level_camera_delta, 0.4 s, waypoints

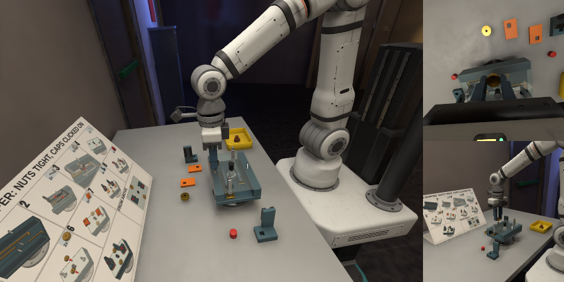R -14 340 461, 1 100 0, -1 0 100, 26. Base. Camera 474, -3 51 86, 100 6 0

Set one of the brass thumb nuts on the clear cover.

R500513500500500500474 B500500500
